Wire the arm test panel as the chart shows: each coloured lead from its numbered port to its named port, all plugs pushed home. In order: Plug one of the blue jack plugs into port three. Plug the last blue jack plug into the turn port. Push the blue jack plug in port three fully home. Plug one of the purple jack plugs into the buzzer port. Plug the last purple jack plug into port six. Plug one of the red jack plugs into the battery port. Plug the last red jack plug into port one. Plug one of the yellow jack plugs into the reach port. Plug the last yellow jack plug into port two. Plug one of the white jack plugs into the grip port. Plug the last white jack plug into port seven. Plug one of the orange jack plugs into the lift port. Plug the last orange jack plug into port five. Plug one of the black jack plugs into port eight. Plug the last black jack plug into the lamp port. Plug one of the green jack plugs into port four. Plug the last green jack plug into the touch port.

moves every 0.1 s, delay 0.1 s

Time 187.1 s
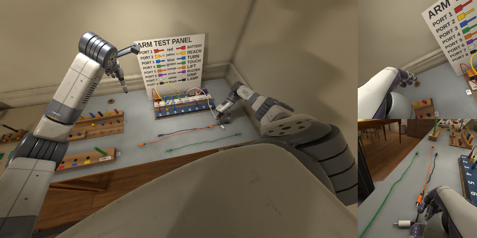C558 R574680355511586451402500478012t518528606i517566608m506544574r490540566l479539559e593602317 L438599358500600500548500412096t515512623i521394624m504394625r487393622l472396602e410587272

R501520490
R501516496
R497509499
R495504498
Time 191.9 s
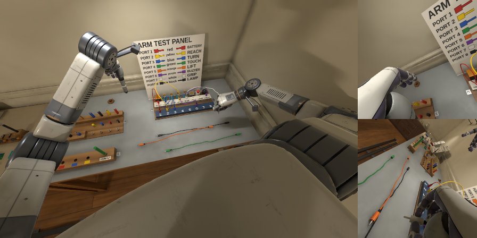C558 R557651366475594523405480478002t518533607i519555609m507545563r490542556l478541551e623583294 L438599358500600500548500412096t515512623i521394624m504394625r487393622l472396602e410587272

R475495542531508503500e489528493
R478513543531508501500e480542494
R481526540531508499500
R486533533528507497500
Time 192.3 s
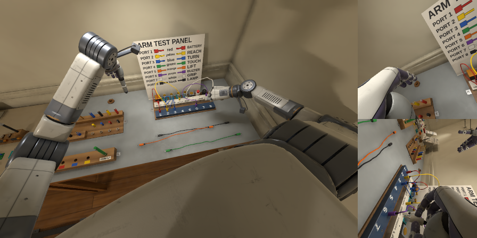C558 R547650384476575562403485481002t519533607i519555609m507545563r490543556l478541551e617598292 L438599358500600500548500412096t515512623i521394624m504394625r487393622l472396602e410587272

R490531525524506496500
R494527517519504496500
R496520511514503496500
R497512506t500504497i501492495
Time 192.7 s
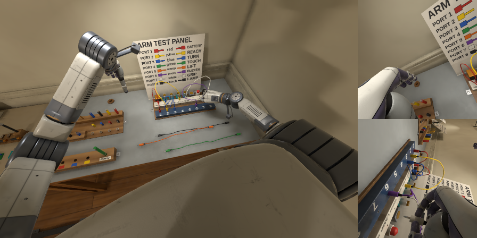C558 R544660394483553583401494484002t519533607i519555609m507545563r490543556l478541551e604614287 L438599358500600500548500412096t515512623i521394624m504394625r487393622l472396602e410587272

R499505502503501499500t499502498i500494496
Rt499501498i500495497m500500501r500499501l501500501
R500500500m500500502r500499502l501499502
Rm500500503r500499502
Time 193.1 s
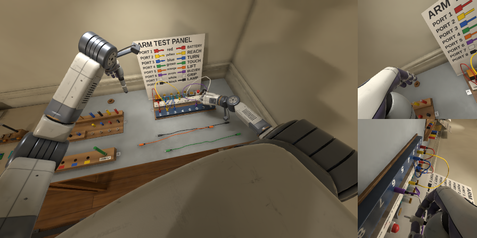C558 R544662395485549586401496485002t519533607i519555609m507545563r490543556l478541551e603615286 L438599358500600500548500412096t515512623i521394624m504394625r487393622l472396602e410587272

R499502500r500499502
R499506500501499500500
R499512500
R499517499502499500500
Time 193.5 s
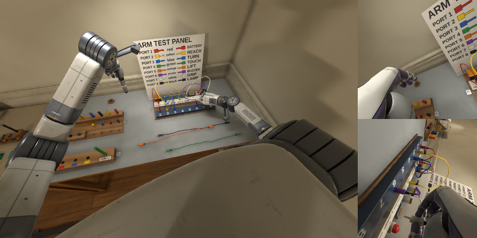C558 R543663395485549586401496485003t518532607i519555609m507544566r490541559l479540553e602616286 L438599358500600500548500412096t515512623i521394624m504394625r487393622l472396602e410587272

R499518499
R499517499
R500513500
R500510500
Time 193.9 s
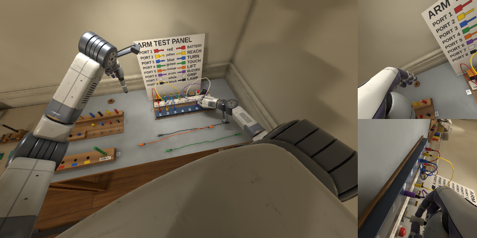C558 R543670395484548586401496484003t518532607i519555609m507544566r490541559l479540553e595621285 L438599358500600500548500412096t515512623i521394624m504394625r487393622l472396602e410587272

R500508500
R500506500500500499500e499500502
R500505500e500499501
R500504500e499500501
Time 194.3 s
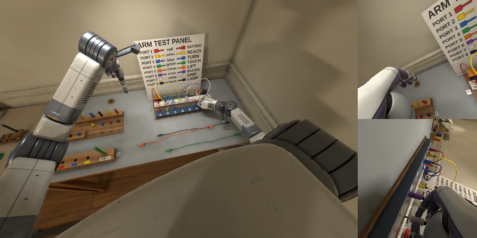C558 R543673395484548586401497484003t518532607i519555609m507544566r490541559l479540553e594622285 L438599358500600500548500412096t515512623i521394624m504394625r487393622l472396602e410587272

R501504499e498501499
R501503499
R501503499
hold
